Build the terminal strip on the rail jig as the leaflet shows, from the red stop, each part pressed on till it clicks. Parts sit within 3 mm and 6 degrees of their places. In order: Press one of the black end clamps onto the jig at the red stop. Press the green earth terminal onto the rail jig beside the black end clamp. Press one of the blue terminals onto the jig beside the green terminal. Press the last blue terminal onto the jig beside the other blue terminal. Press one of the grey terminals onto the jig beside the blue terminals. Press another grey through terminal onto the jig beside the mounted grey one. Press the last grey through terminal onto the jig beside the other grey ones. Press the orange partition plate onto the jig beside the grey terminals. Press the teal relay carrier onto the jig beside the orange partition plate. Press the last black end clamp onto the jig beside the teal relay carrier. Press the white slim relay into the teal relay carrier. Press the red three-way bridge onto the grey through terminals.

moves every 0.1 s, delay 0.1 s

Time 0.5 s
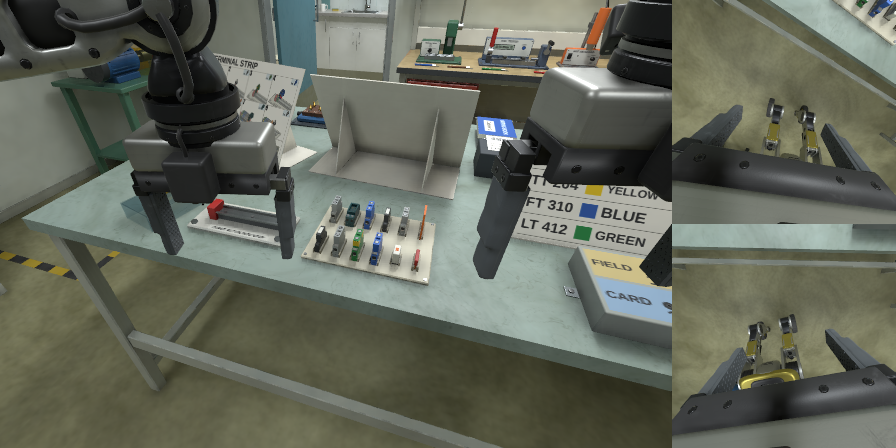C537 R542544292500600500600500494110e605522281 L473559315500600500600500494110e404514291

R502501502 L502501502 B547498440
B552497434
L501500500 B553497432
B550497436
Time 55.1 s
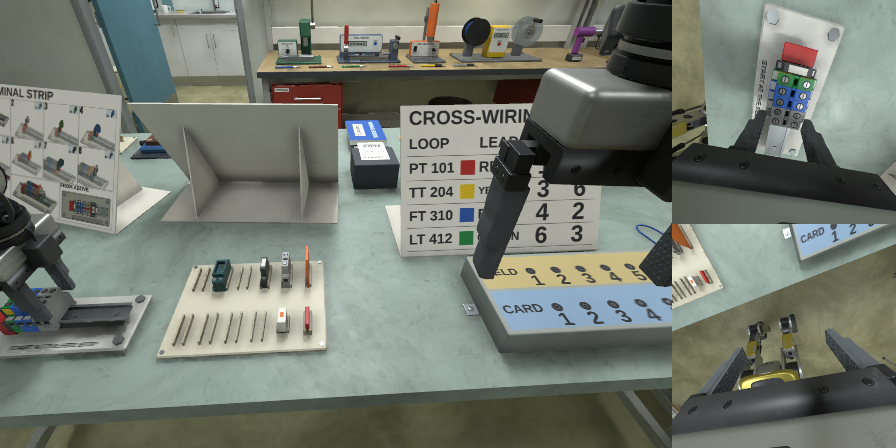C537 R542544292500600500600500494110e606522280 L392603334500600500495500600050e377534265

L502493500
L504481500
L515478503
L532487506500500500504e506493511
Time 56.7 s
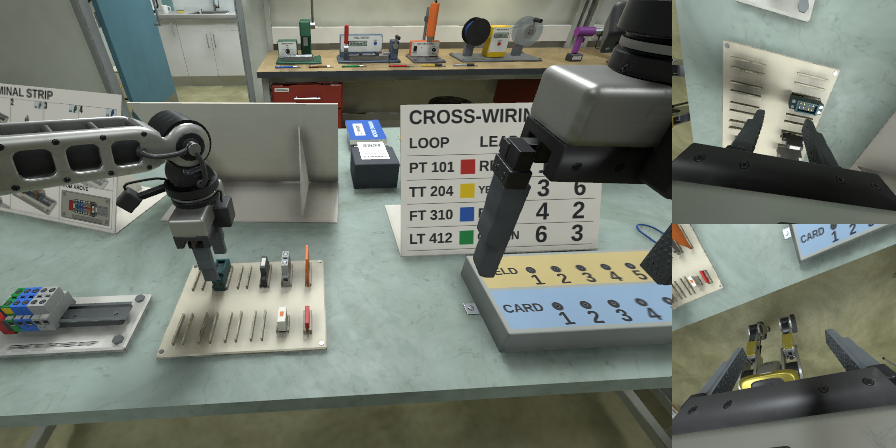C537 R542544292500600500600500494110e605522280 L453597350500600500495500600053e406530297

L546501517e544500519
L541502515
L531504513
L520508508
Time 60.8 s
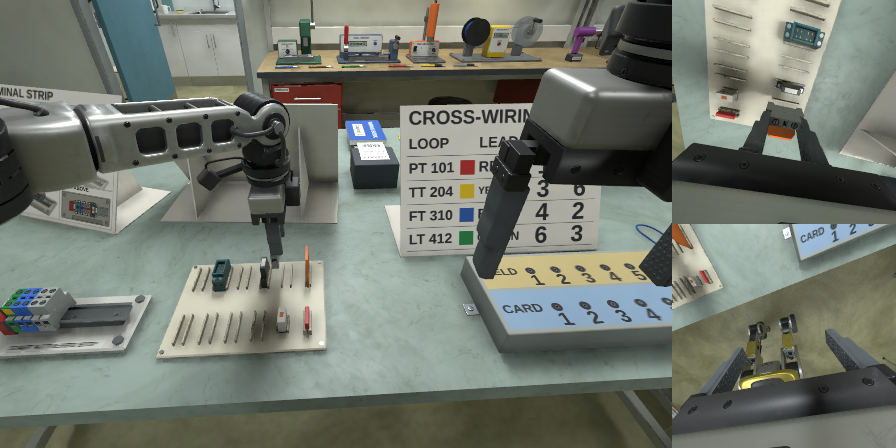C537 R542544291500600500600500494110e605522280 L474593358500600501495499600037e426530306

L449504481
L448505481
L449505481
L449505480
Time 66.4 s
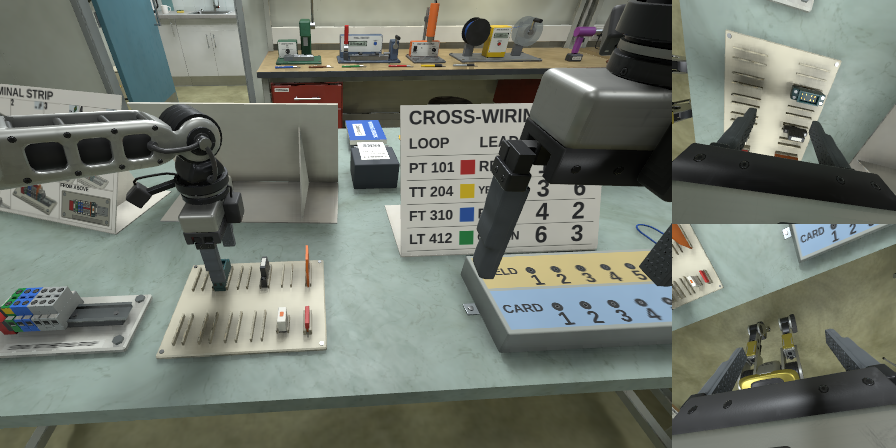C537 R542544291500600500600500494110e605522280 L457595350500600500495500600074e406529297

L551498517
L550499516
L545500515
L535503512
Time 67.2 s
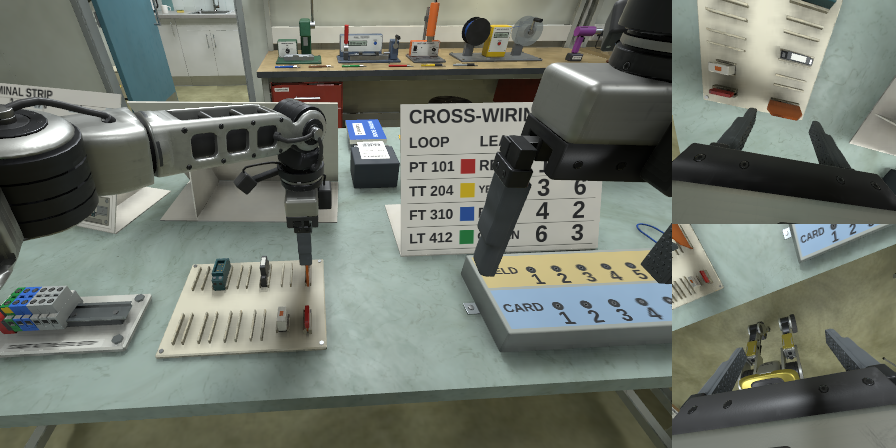C537 R542544291500600500600500494110e605521280 L487597360500600500495500600074e438532308

L500500500
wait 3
L499500500
hold
hold
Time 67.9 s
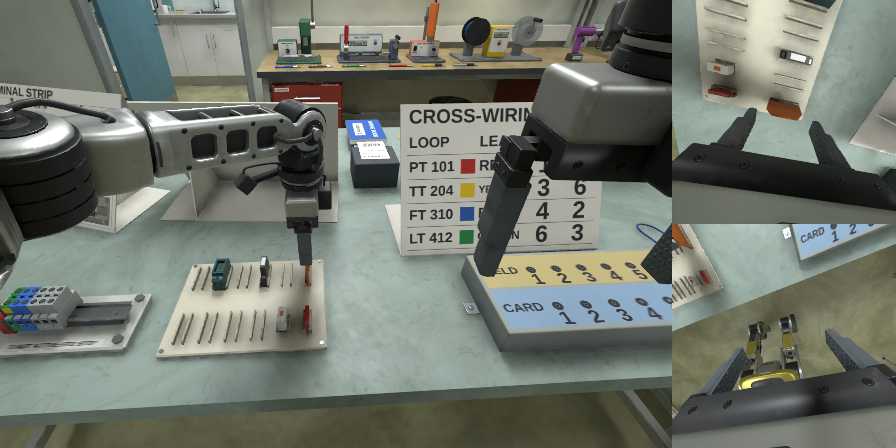C537 R542544291500600500600500494110e605521280 L487597360500600501495499600074e438532308

hold
L500508500
L500515500
L500519500
L500518500
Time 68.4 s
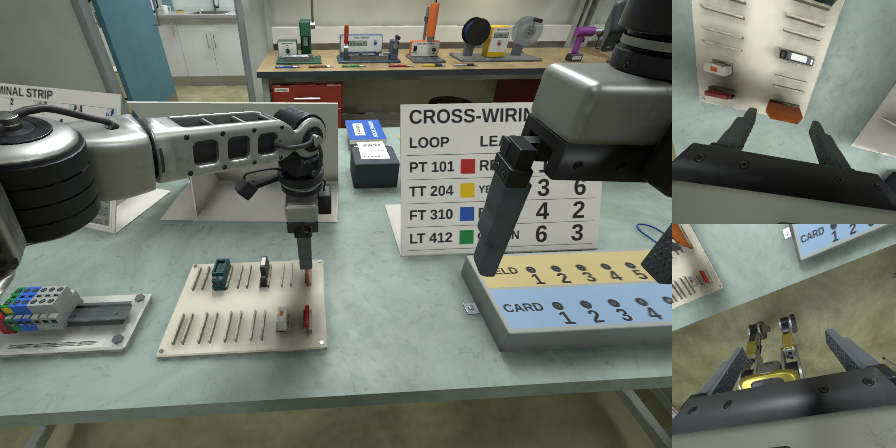C537 R542544292500600500600500494110e605521280 L487599360500600500495499600074e439534308

L500516500
L500512500
L500506500
hold
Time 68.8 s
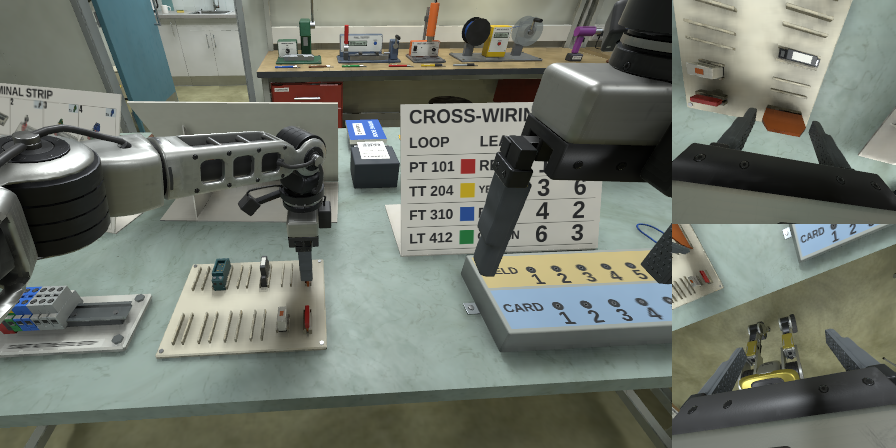C537 R542544291500600500600500494110e605521280 L487607360500600500495500600074e439537308

hold
L500500500500500500489
hold
hold
hold
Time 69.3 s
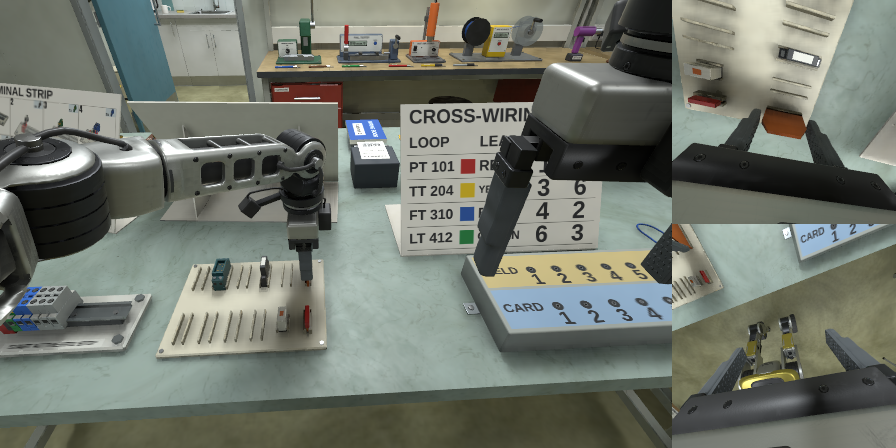C537 R542544291500600500600500494110e605521280 L487608360500600501495499600063e439538308

L500500500500500500460
L500500500500500500460
L500500500500500500490
L500500500500500500490
L500500500500500500490
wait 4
L500485500
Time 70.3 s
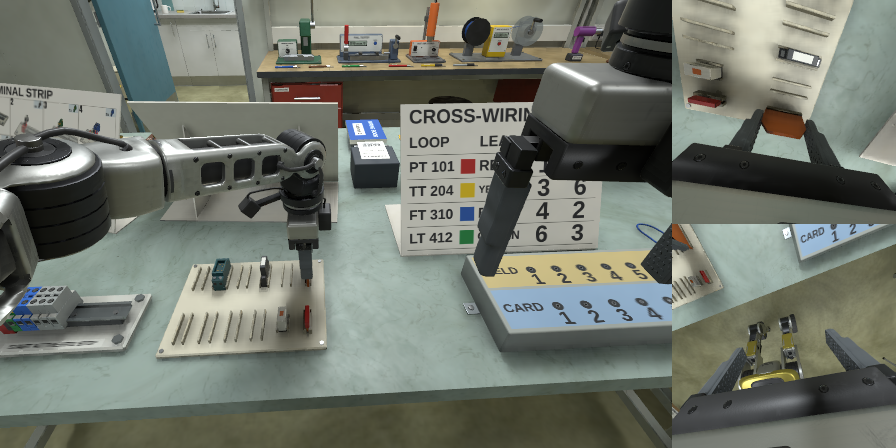C537 R542544291500600500600500494110e605521280 L487608360500600501495499600057e439538308

L499471500
L495463499
L487465495
L471479491
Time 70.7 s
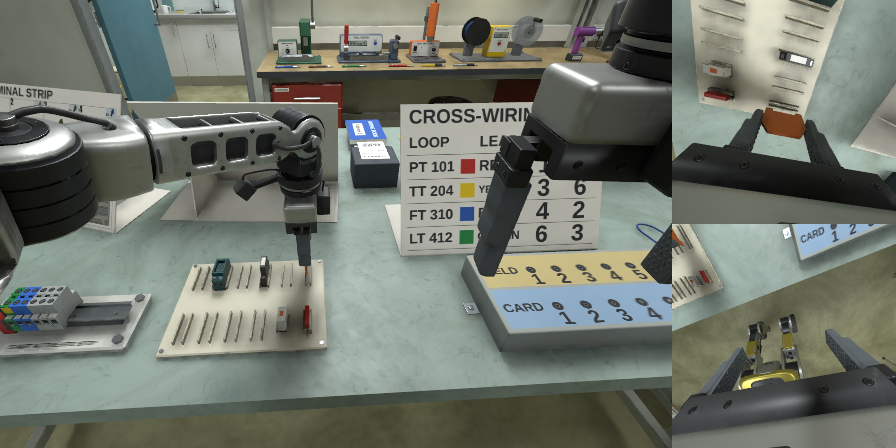C537 R542544292500600500600500494110e605521280 L486598360500600501495499600057e437532308

L456495487
L449503484
L449504484
L449504484
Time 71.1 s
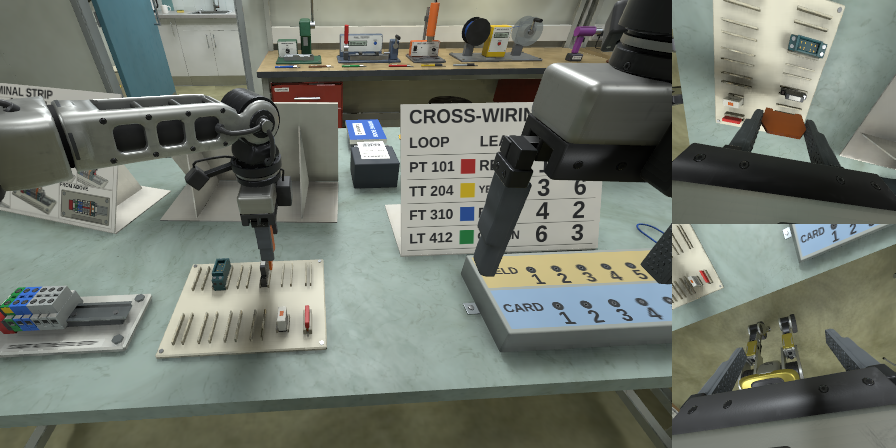C537 R542544291500600500600500494110e605521280 L470593355500600501495499600057e419529303

L449504484e459496477
L448505483e462499476
L449504484e464500473
L449505484
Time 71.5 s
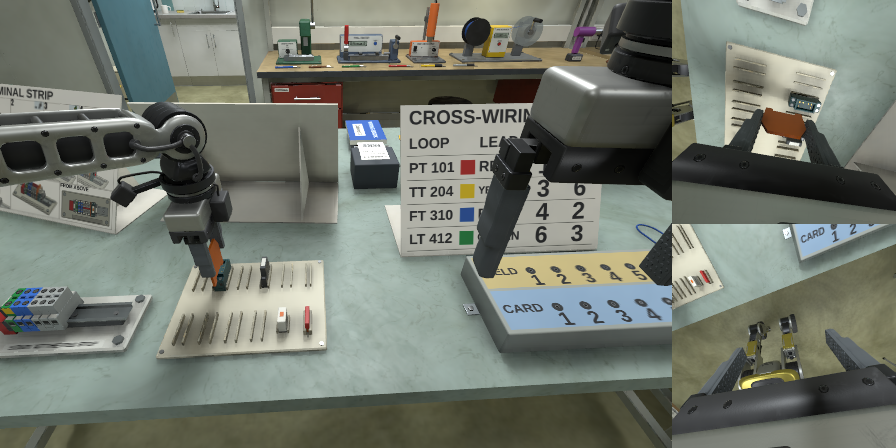C537 R542544292500600500600500494110e605522280 L447595348500600501495499600057e401529294

L449504484
L448504483
L449504484
L452505485
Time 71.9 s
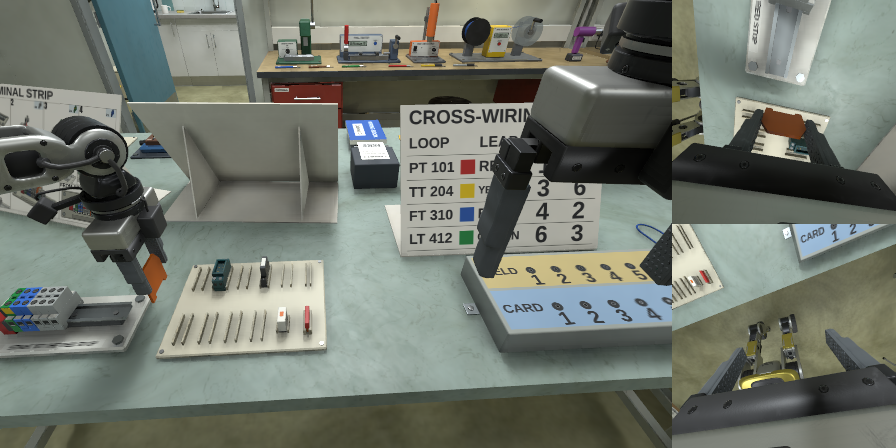C537 R542544291500600500600500494110e605522280 L425597341500600501495499600057e387530280

L455504487
L460504490
L465503493
L473503496
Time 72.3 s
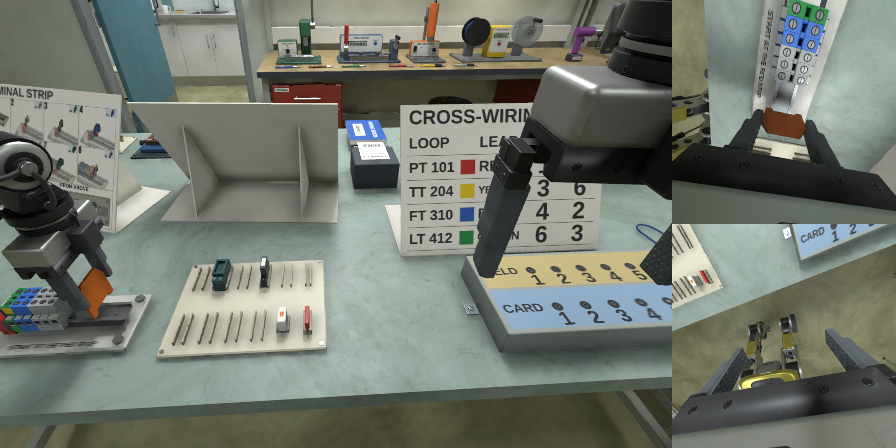C537 R542544292500600500600500494110e605522280 L407598336500600501495499600057e379532269

L480502498
L490501499
L497500500
hold
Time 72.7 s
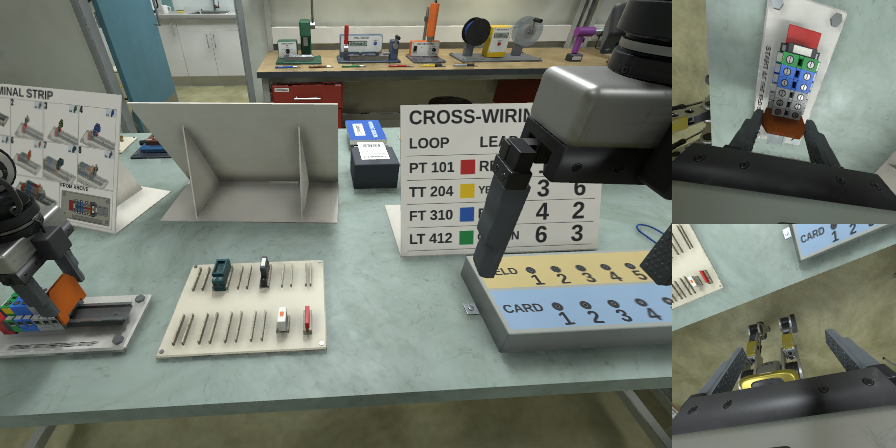C537 R542544292500600500600500494110e605522280 L396599334500600500495500600057e377533265

hold
hold
hold
L501500500
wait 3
L498503500
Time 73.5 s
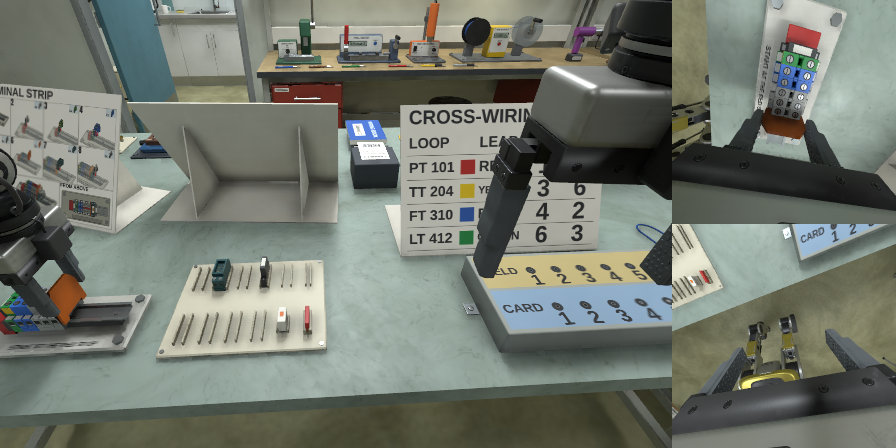C537 R542544291500600500600500494110e605522280 L397599334500600501495499600057e377533265

L496506500
L496507500
L498508500
L499509500
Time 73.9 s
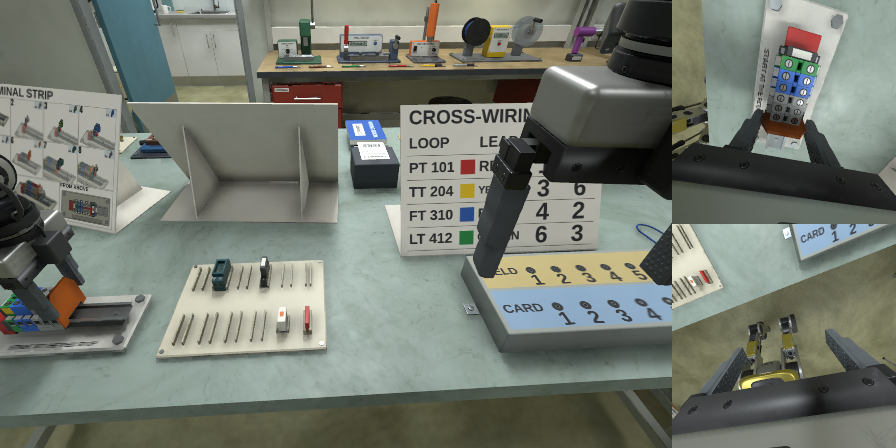C537 R542544291500600500600500494110e605522280 L395602334500600501495499600057e377533265

L500509500
L500507500
L500506500
L500502500
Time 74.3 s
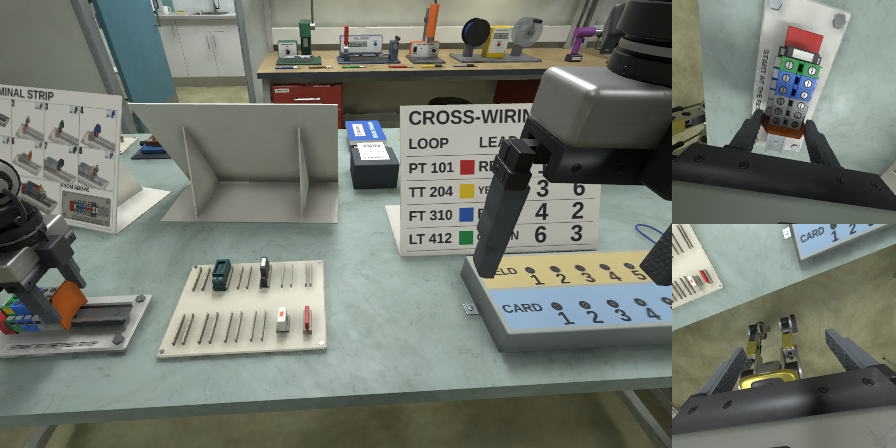C537 R542544292500600500600500494110e605522281 L395603335500600501495499600057e377534266

L500499500
L500498500
hold
hold
L500498500500500500514
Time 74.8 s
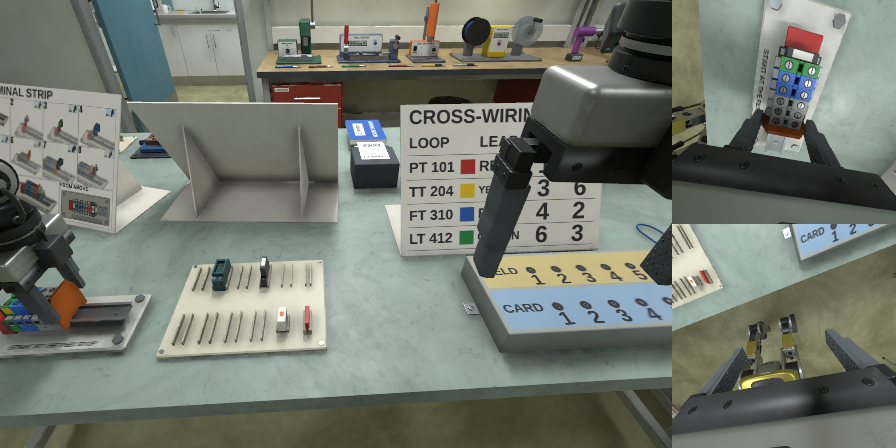C537 R542544291500600500600500494110e605522280 L395603334500600500495500600057e377534265

L500498500500500500513
hold
hold
L500493500
